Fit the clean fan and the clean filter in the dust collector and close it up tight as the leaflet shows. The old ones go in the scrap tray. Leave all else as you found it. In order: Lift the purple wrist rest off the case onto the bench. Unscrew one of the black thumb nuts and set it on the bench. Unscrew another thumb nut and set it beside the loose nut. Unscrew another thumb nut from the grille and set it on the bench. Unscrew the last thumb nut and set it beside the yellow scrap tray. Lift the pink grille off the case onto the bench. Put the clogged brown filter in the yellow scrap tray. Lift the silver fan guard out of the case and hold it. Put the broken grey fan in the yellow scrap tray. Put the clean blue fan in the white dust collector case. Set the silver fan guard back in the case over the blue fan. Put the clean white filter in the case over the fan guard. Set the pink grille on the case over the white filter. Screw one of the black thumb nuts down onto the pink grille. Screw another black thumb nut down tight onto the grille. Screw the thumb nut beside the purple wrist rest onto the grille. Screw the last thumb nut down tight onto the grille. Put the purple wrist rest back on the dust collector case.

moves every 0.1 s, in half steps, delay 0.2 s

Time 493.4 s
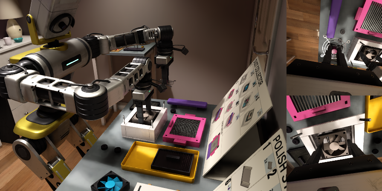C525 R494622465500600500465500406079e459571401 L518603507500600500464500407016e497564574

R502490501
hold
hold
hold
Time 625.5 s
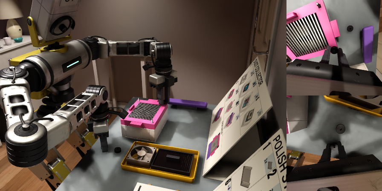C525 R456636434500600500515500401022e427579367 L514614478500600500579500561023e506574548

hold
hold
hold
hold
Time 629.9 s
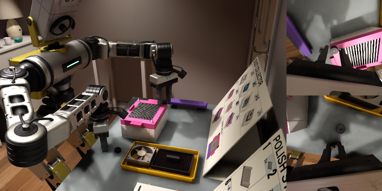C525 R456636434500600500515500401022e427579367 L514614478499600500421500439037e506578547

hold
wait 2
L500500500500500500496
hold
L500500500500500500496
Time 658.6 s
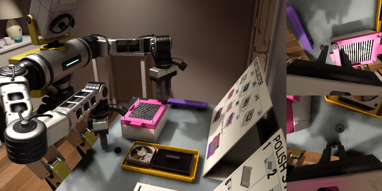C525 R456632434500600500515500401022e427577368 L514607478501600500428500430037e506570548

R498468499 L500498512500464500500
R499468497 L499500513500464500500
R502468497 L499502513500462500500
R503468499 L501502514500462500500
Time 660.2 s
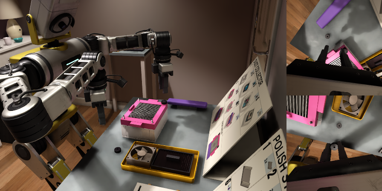C525 R457607436500600500519500402022e431564369 L515606490500600500530500404037e503566560

R520498521500484500500 L501502514502464501500
R520498521500486500500 L499504513502464501500
R522498522500486500500 L499508513500462500500
R522498522500484500500 L498518515500462500500
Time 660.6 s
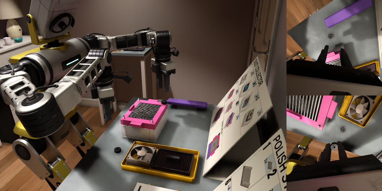C525 R462606440500600500530500404022e437563373 L515606493500600500555500416037e502565563

R520498521501484498500 L498526515500464500500
R519498523501486498500 L498528512500464500500
R521496524500486500500 L496528511500464500500
R521496524500486500500 L498530512500464500500
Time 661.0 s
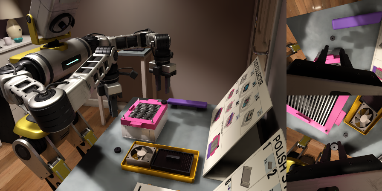C525 R467606445500600500540500408022e442563377 L514610496500600500576500435037e501566566

R521498524500486500500 L499532511500466500500
R521500524500484500500 L500544509500476500500
R522502522500486500500 L499556506500486500500
R514508515501490498500 L496558502
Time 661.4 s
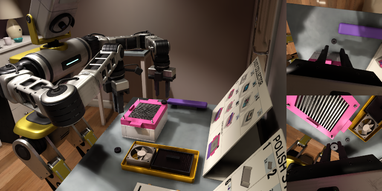C525 R471605450500600500550500413022e447563382 L514617499500600500590500457037e499569569

R508514507 L497552501500498500500
R502514501 L498540499
R500510500 L500526500
R500506500 L502512501
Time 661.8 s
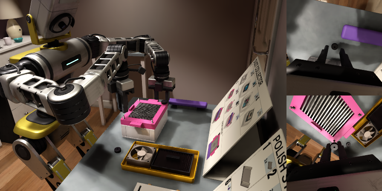C525 R474607452501600501555500417022e450564385 L514629500500600500592500461037e498574570

L502504501
hold
hold
hold
hold
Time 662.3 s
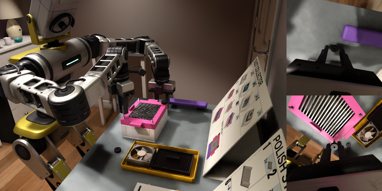C525 R474608452501600501555500417022e450565385 L514632500500600500592500461037e498575570

R498502499
R498504499499500502500
R498504499
R500506500
R500508500
R500508500
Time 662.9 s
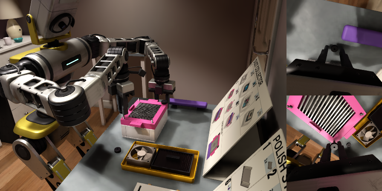C525 R474609452500600500555500417022e450565385 L514632500500600500592500461037e498575570

R500506500
R501506498
hold
R500502500
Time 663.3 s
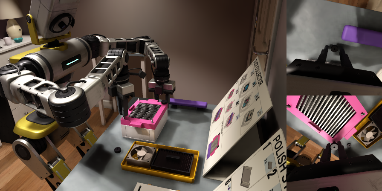C525 R474611452500600500555500417022e450566385 L514632500500600500592500461037e498575570

hold
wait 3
R497500501
hold
hold
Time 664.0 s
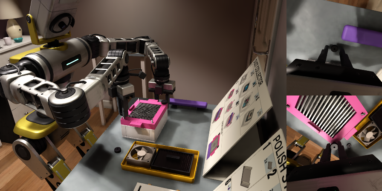C525 R474611452500600500555500417022e450566385 L514632500500600500592500461037e498575570

hold
R500502500
R500504500
R500506500
hold
R500500500
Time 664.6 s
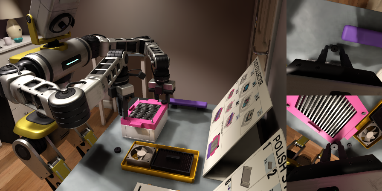C525 R474612452500600500555500417022e450566385 L514632500500600500592500461037e498575570

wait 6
R500502500
R500504500
hold
R500506500
hold
R500504500
hold
R498504499
R499504502
hold
R502504501
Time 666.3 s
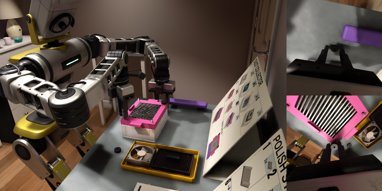C525 R474612452500600500555500417022e450566385 L514632500500600500592500461037e498575570

hold
hold
R501504498
R502504497
R500504496
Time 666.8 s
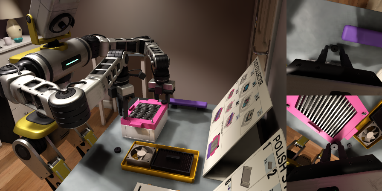C525 R474612452500600500555500417022e450566385 L514632500500600500592500461037e498575570

R498504495
R498504496
R496504500
R493504501
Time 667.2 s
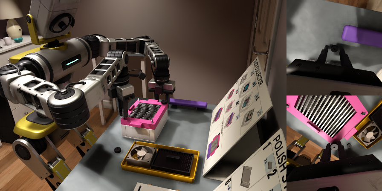C525 R474612452500600500555500417022e449566385 L514632500500600500592500461037e498575570

R495504502
R498504503
R500504504
R502504505
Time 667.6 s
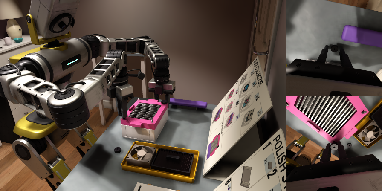C525 R473612452500600500555500417022e449566384 L514632500500600500592500461037e498575570

R502504505
R502504504
R504504500
hold
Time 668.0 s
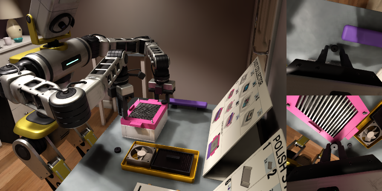C525 R473612453500600500555500417022e450566385 L514632500500600500592500461037e498575570

R505504498
R505504496
R503504495
R503504495
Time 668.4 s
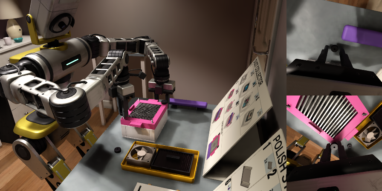C525 R474612453500600500555500417022e450566386 L514632500500600500592500461037e498575570

R500502500
hold
R500504500
R500504500
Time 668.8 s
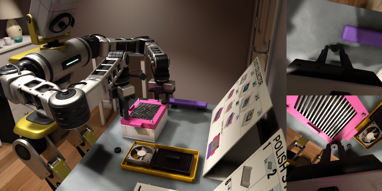C525 R474612452500600500555500417022e450567385 L514632500500600500592500461037e498575570

R500504500
R500504500
R500504500
R500504500
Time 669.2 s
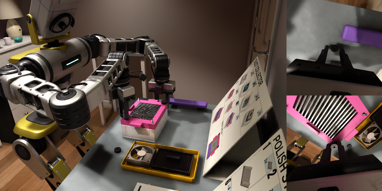C525 R474613452500600500555500417022e450567385 L514632500500600500592500461037e498575570

R500504500
R500504500
R500504500
R500504500
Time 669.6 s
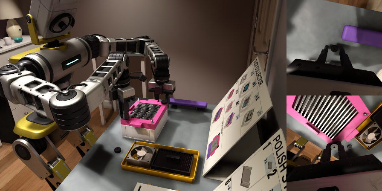C525 R474614452500600500555500417022e450568385 L514632500500600500592500461037e498575570

R501506498
hold
R500508500
R500506500
hold
R500504500
R500504500499500502500
R500500500500500500500
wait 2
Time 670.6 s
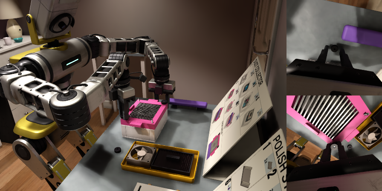C525 R474614452500600500555500417022e450568385 L514632500500600500592500461037e498575570

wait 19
R500500500500504500500
R500500500500516500500
R500500500500528500500
R500500500500532500500
R500500500500530500500
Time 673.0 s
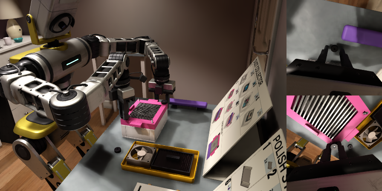C525 R474614452500600500551500414022e450568385 L514632500500600500592500461037e498575570

R500500500500530500500
R500500500500530500500
R500500500500530500500
R500500500500530500500
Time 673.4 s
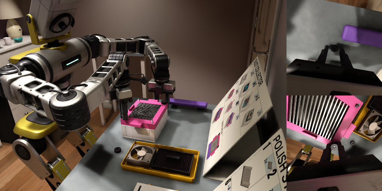C525 R474614452500600500529500404022e450568385 L514632500500600500592500461037e498575570

R500500500500532500500
R499500502500532500500
R499500502500530500500
R499500502500530500500
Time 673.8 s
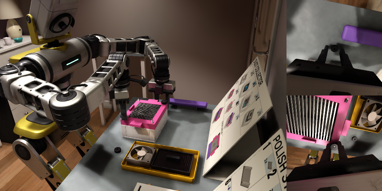C525 R474614452500600500506500400022e450568385 L514632500500600500592500461037e498575570

R500500500500530500500
R500500500500530500500
R500500500500530500500
R499500502500530500500
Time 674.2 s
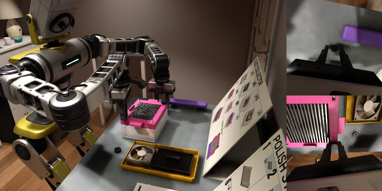C525 R474614452500600500483500401022e449568385 L514632500500600500592500461037e498575570

R499500502500530500500
R500500500500526500500
hold
hold
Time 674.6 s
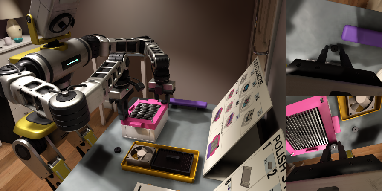C525 R474614452500600500461500408022e449568385 L514632499500600500592500461037e498575570

R499500502500502500500
R499500502500528500500
R500500500500558500500
R500500500500574500500
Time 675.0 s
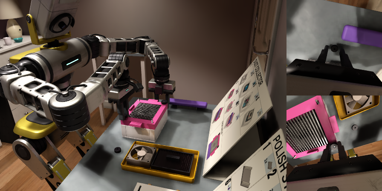C525 R474614452500600500455500411022e449568385 L514632500500600500592500461037e498575570

R498500499499578502500
R497500501499578502500
R497500501500578500500
R499500502500580500500
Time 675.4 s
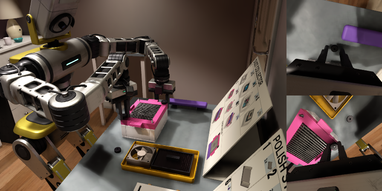C525 R474614452500600500418500443022e449568385 L514632500500600500592500461037e498575570

R499500502500580500500
R499500502500578500500
R499500502500578500500
R499500502500578500500
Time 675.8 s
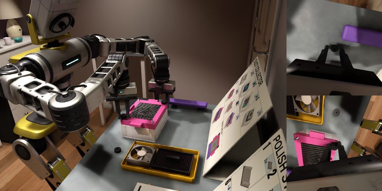C525 R474614452500600500400500500022e449568385 L514632499500600500592500461037e498575570

R499500502500578500500
R499500502500580500500
R499500502500580500500
R499500502500578500500
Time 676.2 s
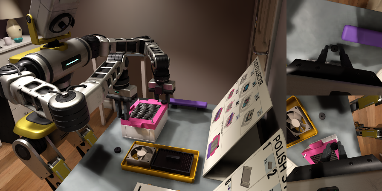C525 R474614452500600500417500555022e449568385 L514632500500600500592500461037e498575570

R499500502500578500500
R499500502500578500500
R499500502500578500500
R499500502500580500500
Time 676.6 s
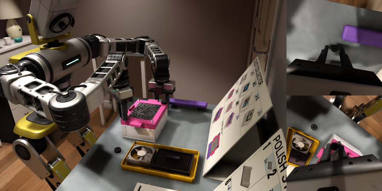C525 R474614452500600500462500593022e449568385 L514632500500600500592500461037e498575570

R499500502500580500500
R502500501500578500500
R502500501500578500500
R502500501500578500500
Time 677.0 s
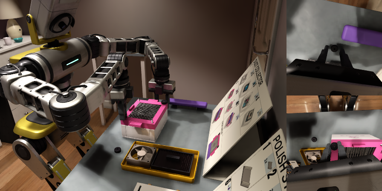C525 R474614452500600500521500598022e449569385 L514632500500600500592500461037e498575570

R502500501500580500500
R502500501500580500500
R502500501500578500500
R502500501500576500500
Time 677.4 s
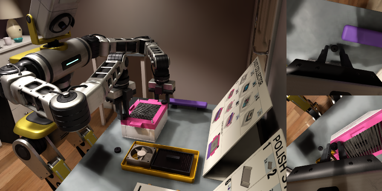C525 R474614453500600500572500569022e450569385 L514632500500600500592500461037e498575570

R500500500500552500500
R500500500500522500500
hold
hold
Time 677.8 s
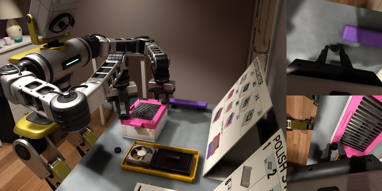C525 R474614453500600500597500525022e450569385 L514632500500600500592500461037e498575570

R500500500500500500514
R500500500500500500513
hold
hold
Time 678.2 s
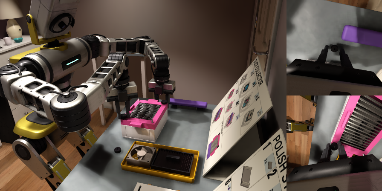C525 R474614453500600500597500523035e450569385 L514632500500600500592500461037e498575570

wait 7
R500500500500490500500
R500500500500466500500
R501500498500446500500
R501500498500440500500
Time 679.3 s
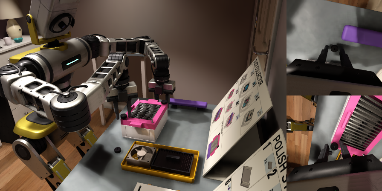C525 R474614453500600500597500526035e450569385 L514632500500600500592500461037e498575570

R500500500500440500500
R500500500500440500500
R500500500500438500500
R500500500500438500500
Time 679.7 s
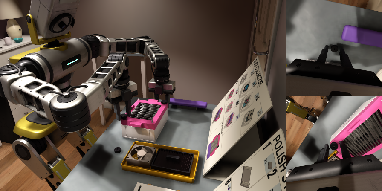C525 R474614452500600500577500563035e450569385 L514632500500600500592500461037e498575570

R500500500500438500500
R500500500500438500500
R500500500500440500500
R500500500500440500500
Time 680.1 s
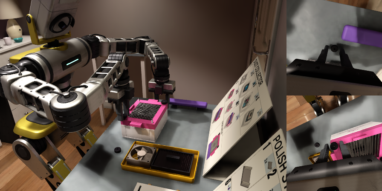C525 R474614452500600500540500592035e450569385 L514632500500600500592500461037e498575570

R501500498500438500500
R501500498502438501500
R500500500502440501500
R500500500500440500500
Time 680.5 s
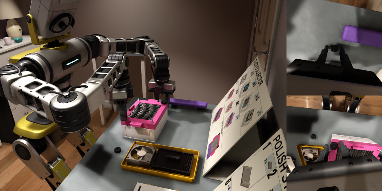C525 R474614452500600500495500600035e450569385 L514632500500600500592500461037e498575570

R500500500501438498500
R500500500501438498500
R498500499500438500500
R500500500500438500500
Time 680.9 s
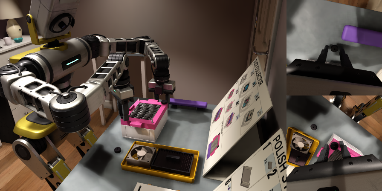C525 R474614452500600500451500587035e449569385 L514632500500600500592500461037e498575570

R500500500500440500500
R500500500500440500500
R500500500500438500500
R499500502500438500500
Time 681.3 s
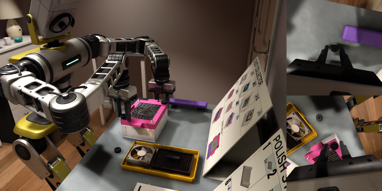C525 R474614452500600501420500560035e449569385 L514632500500600500592500461037e498575570

R499500502500438500500
R500500500500438500500
R500500500500440500500
R500500500500450500500
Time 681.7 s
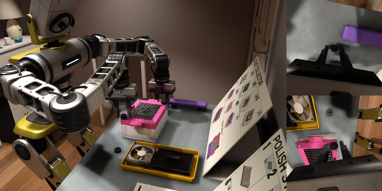C525 R474614452500600500401500512035e449569385 L514632500500600500592500461037e498575570

R500500500500472500500
hold
hold
hold
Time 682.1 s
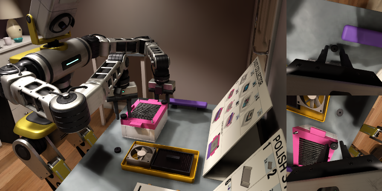C525 R474614452500600500403500477035e449569385 L514632500500600500592500461037e498575570

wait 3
R501500498500500500496
hold
R500500500500500500496
hold
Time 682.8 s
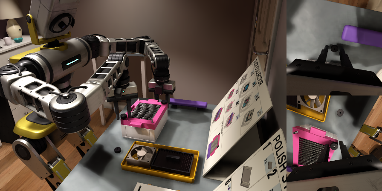C525 R474614452500600500403500477031e449569385 L514632500500600500592500461037e498575570

R500500500500500500496
R500500500
R500500500500500500496
hold
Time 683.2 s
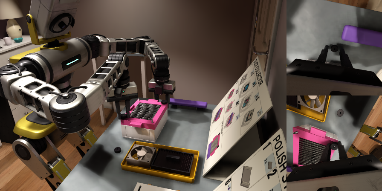C525 R474614452500600500403500477023e449569385 L514632500500600500592500461037e498575570

R500500500500500500496
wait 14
R500500500500512500500
R500500500500542500500
R500500500500568500500
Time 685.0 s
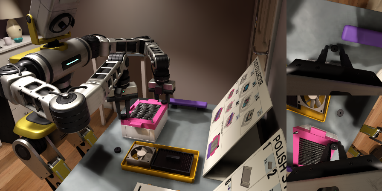C525 R474614452500600500402500478022e449569385 L514632500500600500592500461037e498575570

R500500500500578500500
R500500500500580500500
R500500500500580500500
R500500500500580500500
